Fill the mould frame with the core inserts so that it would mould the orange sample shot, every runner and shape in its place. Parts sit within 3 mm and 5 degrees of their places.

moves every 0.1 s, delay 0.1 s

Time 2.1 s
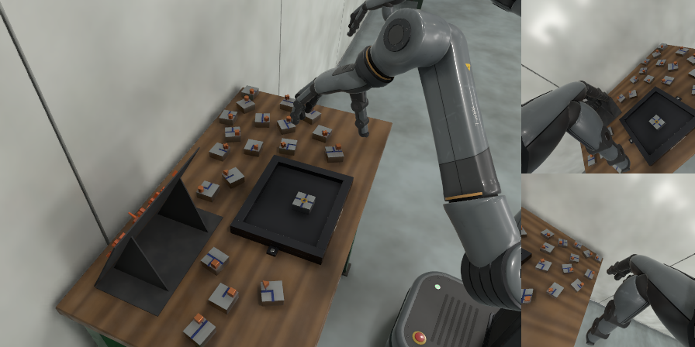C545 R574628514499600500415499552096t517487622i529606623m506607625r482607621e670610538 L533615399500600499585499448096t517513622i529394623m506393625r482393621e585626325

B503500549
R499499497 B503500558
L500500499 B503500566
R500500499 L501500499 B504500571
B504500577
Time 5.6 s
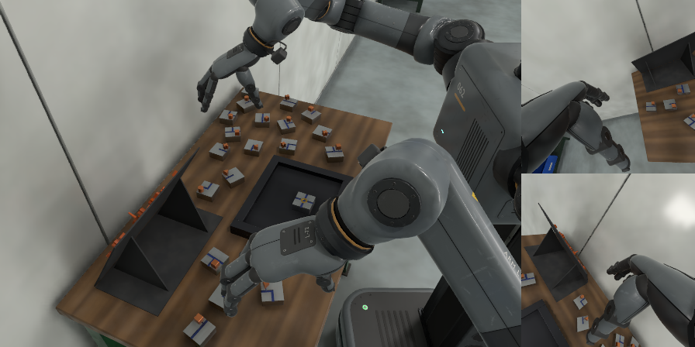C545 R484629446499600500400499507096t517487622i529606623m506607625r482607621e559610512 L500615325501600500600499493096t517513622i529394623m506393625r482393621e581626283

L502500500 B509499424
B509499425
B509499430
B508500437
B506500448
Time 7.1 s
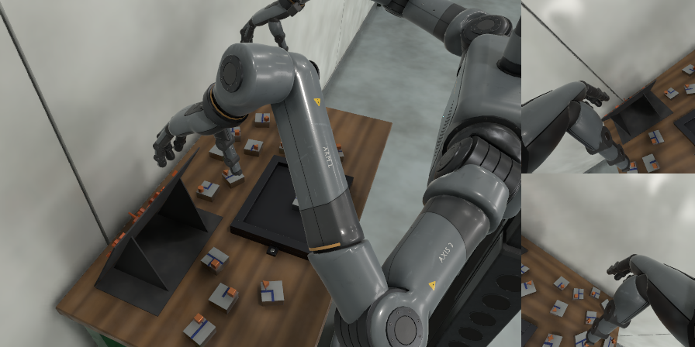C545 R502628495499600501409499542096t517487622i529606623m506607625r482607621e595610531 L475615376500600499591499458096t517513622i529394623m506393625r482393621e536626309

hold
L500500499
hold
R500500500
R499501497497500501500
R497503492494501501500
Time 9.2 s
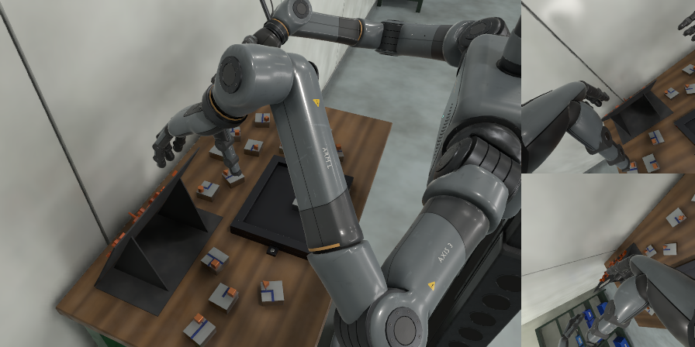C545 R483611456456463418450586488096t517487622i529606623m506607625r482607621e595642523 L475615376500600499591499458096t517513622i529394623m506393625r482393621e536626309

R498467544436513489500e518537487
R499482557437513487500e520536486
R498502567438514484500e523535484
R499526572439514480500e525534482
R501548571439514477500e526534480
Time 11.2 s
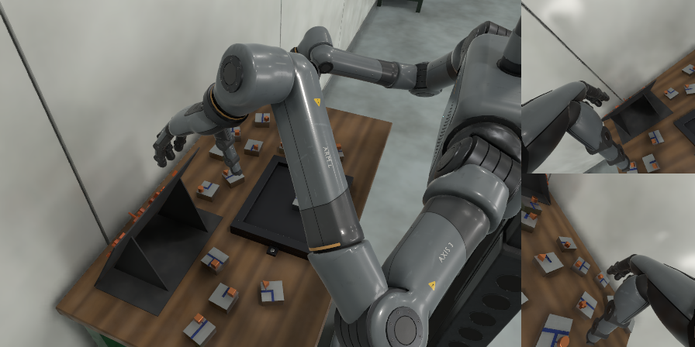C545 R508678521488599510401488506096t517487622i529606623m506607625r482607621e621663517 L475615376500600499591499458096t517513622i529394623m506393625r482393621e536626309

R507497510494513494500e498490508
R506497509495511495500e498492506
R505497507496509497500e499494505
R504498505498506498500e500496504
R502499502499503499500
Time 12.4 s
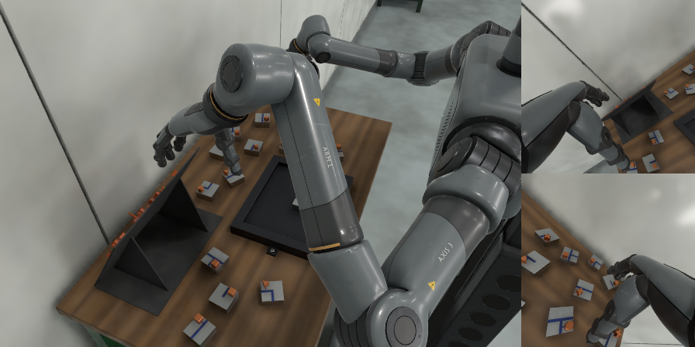C545 R512677526499600500404499529096t517487622i529606623m506607625r483600622e620659521 L475615376500600499591499458096t517513622i529394623m506393625r482393621e536626309

Rr502462447
Rr500486465
hold
Rr500500495
R499500501500501500500t500503501i500497501m500497500r500501496
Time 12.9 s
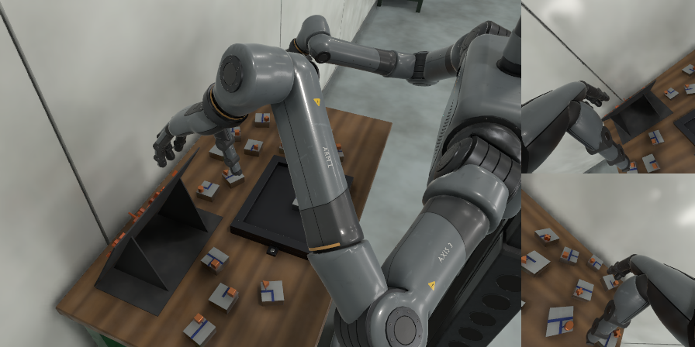C545 R512677526499600501404499529096t517487622i529606623m506607625r487539571e620659521 L475615376500600499591499458096t517513622i529394623m506393625r482393621e536626309

R494502504500504500500t500508502i499492501m500491500
R487505508500509500500t500512502i499489501m500488500
R476509515500517500500t500508501i499489500m500488500
R466512521500525500500t500504500i500496500m500495500
R459516525500529500500t500503500i500497500m500496500
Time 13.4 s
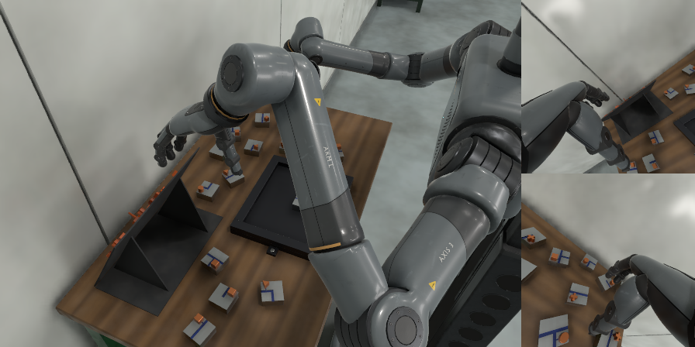C545 R504680531499600500412499547079t517498624i528593625m506594625r487540567e609660518 L475615376500600499591499458096t517513622i529394623m506393625r482393621e536626309

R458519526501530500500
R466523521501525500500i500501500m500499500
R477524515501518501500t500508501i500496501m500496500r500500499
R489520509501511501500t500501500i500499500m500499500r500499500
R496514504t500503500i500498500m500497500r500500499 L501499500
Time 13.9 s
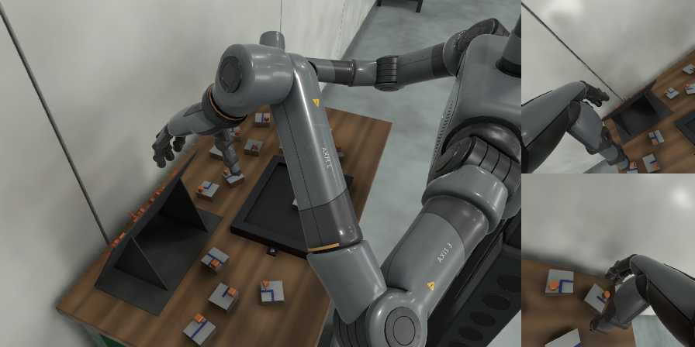C545 R487691541500600500439500580070t517504625i528591625m506590625r487540566e590657509 L475615376500600499591499458096t517513622i529394623m506393625r482393621e536626309

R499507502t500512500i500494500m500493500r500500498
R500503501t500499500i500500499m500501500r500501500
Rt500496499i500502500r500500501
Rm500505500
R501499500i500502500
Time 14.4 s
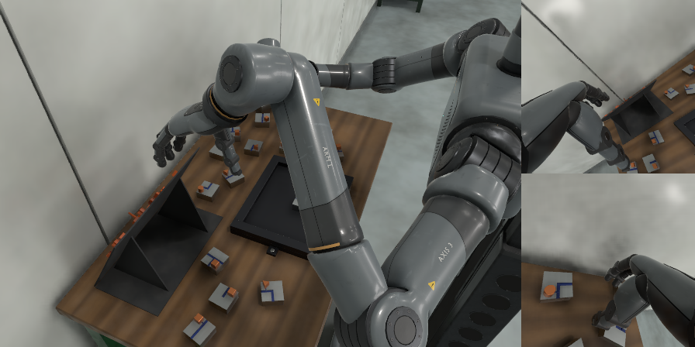C545 R486694542500600501441499581069t517504624i528590625m506590625r487540566e590657509 L475615376500600499591499458096t517513622i529394623m506393625r482393621e536626309

R503496503500498500500
R507492508500496500500
R512485515500492500500
R517477521500488500500
R522471528500484500500e524489524
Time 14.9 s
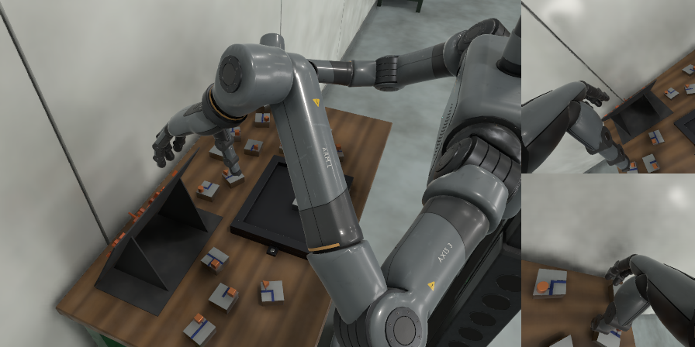C545 R489690545500600501436499577072t517503623i528591625m506591625r487540567e593657512 L475615376500600499591499458096t517513622i529394623m506393625r482393621e536626309

R525468532500482500500e526485526
R522469530500484500500
R518474524500487500500
R511482516500491500500
R506490510500494500500
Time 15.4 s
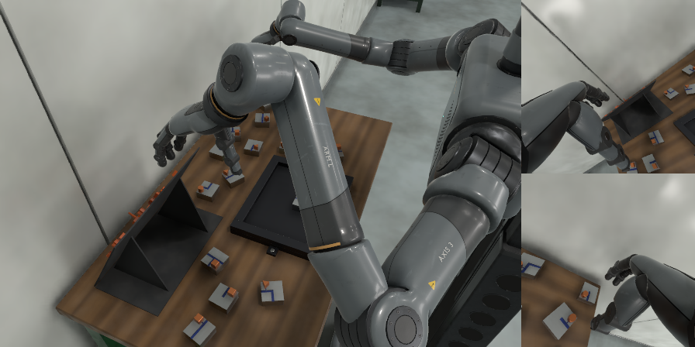C545 R501674561499600501416499554072t517502623i528591625m506591625r487540567e606649524 L475615376500600499591499458096t517513622i529394623m506393625r482393621e536626309

R502495505
hold
hold
R501501499500501500500t500501500i500499500m500499500
R501505494500504500500t500505500i500495500m500495500
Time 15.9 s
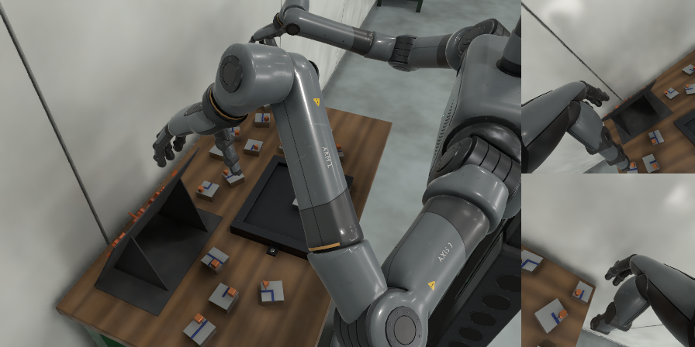C545 R502672563499600501414499551072t517502623i528591625m506591625r487540567e606649524 L475615376500600499591499458096t517513622i529394623m506393625r482393621e536626309

R502511487499508500500
R503520476500514500500t500506500i500498500m500498500
R504530467500519500500t500516499i499493500m500493499r500500498
R503536467500519500500t500504500i500497500m500497500r500500499
R503537473500515500500t500497500i500499500m500501500r500500501
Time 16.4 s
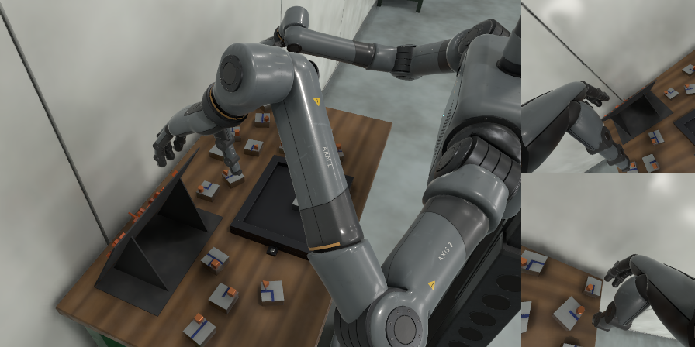C545 R503682552499600501428499570053t517515623i527584625m506583624r487540566e608658518 L475615376500600499591499458096t517513622i529394623m506393625r482393621e536626309

R501530484500509499500i500503500m500503500
R500520493500504499500m500502500r500500501
R499510497
R500503499
hold
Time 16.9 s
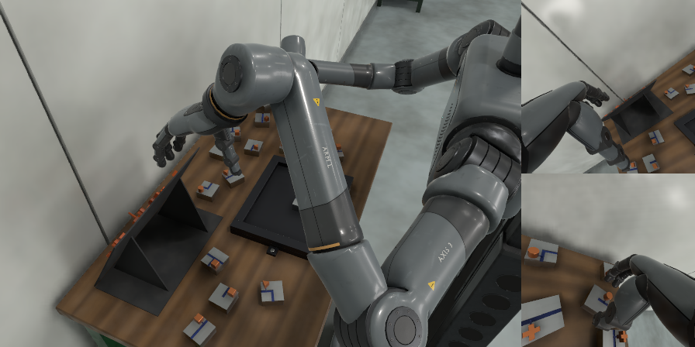C545 R504694546500600501437499578061t517508623i527586625m506586624r487540567e608662515 L475615376500600499591499458096t517513622i529394623m506393625r482393621e536626309

hold
R500511501
R499521501
R499522500
R499515500500500501500
R500508500
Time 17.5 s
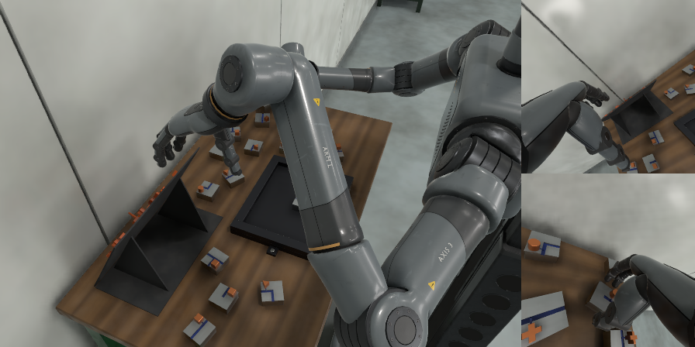C545 R503701546500600501437499578061t517508623i527586625m506586624r487540567e608664513 L475615376500600499591499458096t517513622i529394623m506393625r482393621e536626309

hold
hold
hold
Rt500504500i500497500m500497500
Rt500506500i500495500m500495500
Rm500495500
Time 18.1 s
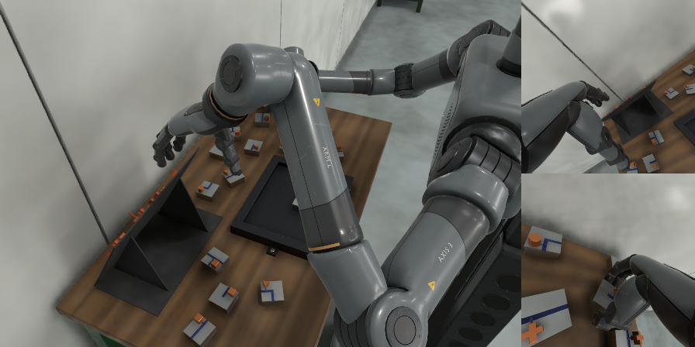C545 R503702546499600501437499578056t517511623i527583625m506583624r487540567e608664513 L475615376500600499591499458096t517513622i529394623m506393625r482393621e536626309

Rt500505500i500495500m500495500
Rt500504500i500495500m500495500
Ri500495500m500495500
Rt500503500i500501500m500501500
Rt500506499i500497499m500497499
Rt501522496i499489498m500490497r500500497
Rt503535490i498481497m500482495
Rt504539487i498479496m500480494r500500497
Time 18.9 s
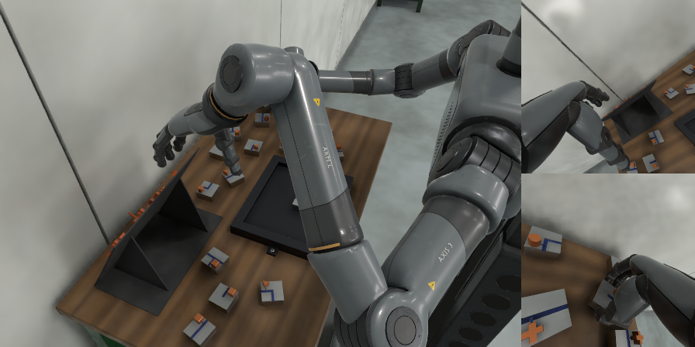C545 R503702546499600501437499578043t517518623i526578624m506578624r487540566e608664513 L475615376500600499591499458096t517513622i529394623m506393625r482393621e536626309

R500499500t504540486i498478495m500479494r500500497
R500498500r500500497
R500497500r500500497
R500495499m500479493r500500497
R501487498500499500500
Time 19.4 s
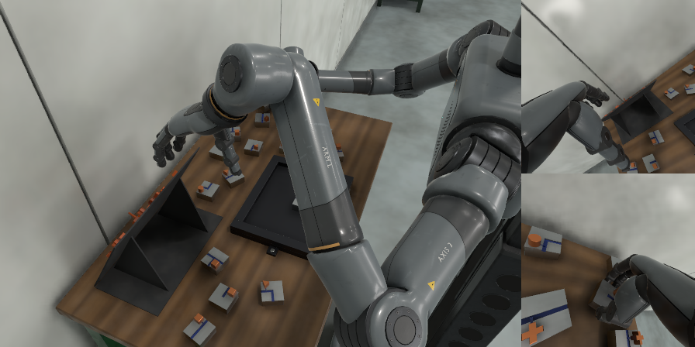C545 R503702546500600501437499578041t516519623i526576625m506577625r487540561e608664513 L475615376500600499591499458096t517513622i529394623m506393625r482393621e536626309

R502477494500497500500t506540485r500501497e503494507
R506467483500492500500e508494509
R510461469500487500500e514496508
R514468455500480500500r500501499
R517480444500474500500
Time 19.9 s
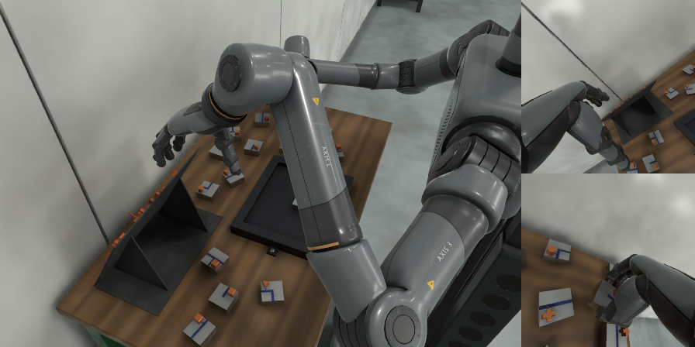C545 R506688536499600501427498568041t517519623i526576625m506577625r487541557e614663516 L475615376501600499591499458096t517513622i529394623m506393625r482393621e536626309

R518492438500470500500
R518497436500469500500
R519499436499469499500
R519499435499469499500
R519499435500469500500
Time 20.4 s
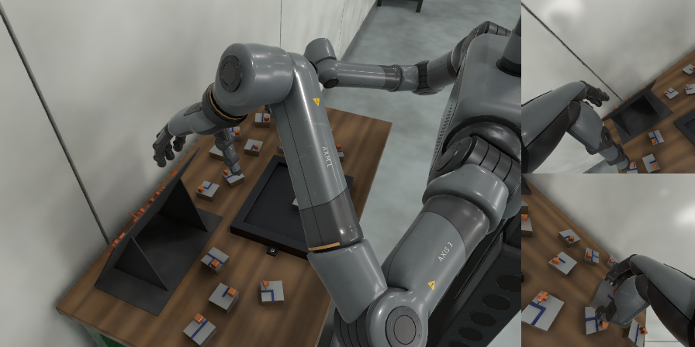C545 R516685504499600501402499519041t517519623i526576625m506577625r487542557e625665516 L475615376501600499591499458096t517513622i529394623m506393625r482393621e536626309

R519499435499469500500
R518499436499469499500
R518499436499469499500
R516499436499469500500
R515498434499468500500
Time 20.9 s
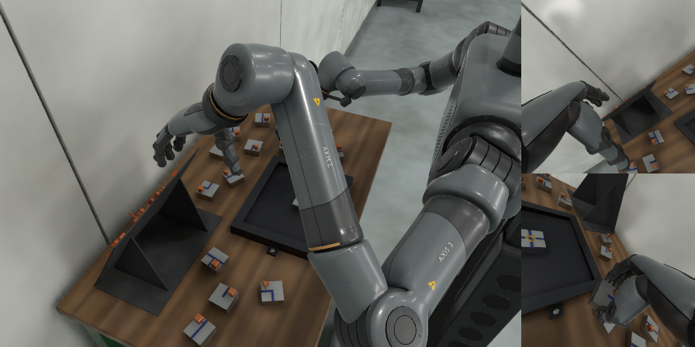C545 R525685470499600500407499463041t517519623i526576625m506576625r487542557e624665516 L475615376500600499591499458096t517513622i529394623m506393625r482393621e536626309

R515496434499469500500
R516496434499469500500
R517498435499470500500
R516499438499472500500
R514501450499478500500
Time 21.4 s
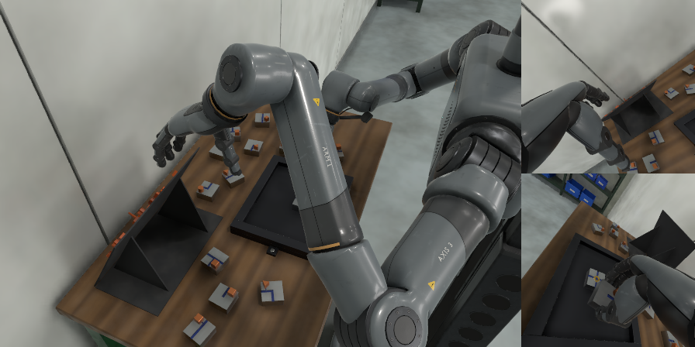C545 R533685435499600500441499419041t517519623i526576625m506576625r487542557e608666511 L475615376500600499591499458096t517513622i529394623m506393625r482393621e536626309

R510503465499484500500
R506505481499490500500
R503506492
R501503499
hold
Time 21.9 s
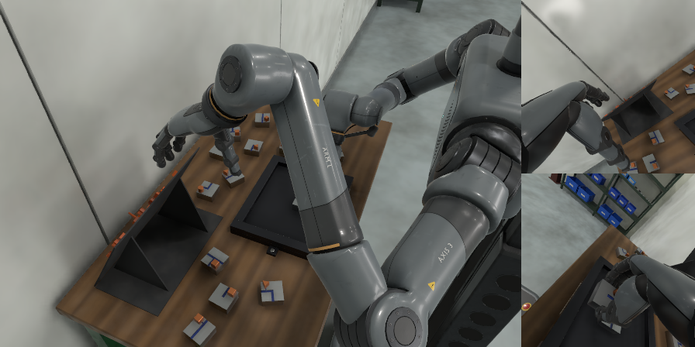C545 R537688422499600499459499409041t517519623i526576625m506577625r487542557e603666508 L475615376500600499591499458096t517513622i529394623m506393625r482393621e536626309

R501499500500500500500
hold
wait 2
R500499500
R500501500501500501500
R500503500
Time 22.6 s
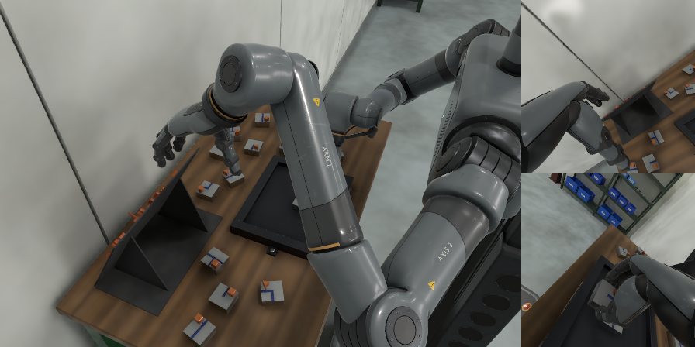C545 R537688422499600499459499409041t517519623i526576625m506577625r487542557e603666508 L475615376500600499591499458096t517513622i529394623m506393625r482393621e536626309

R501504500
R501504500
R500504500
R500505500
R501505500
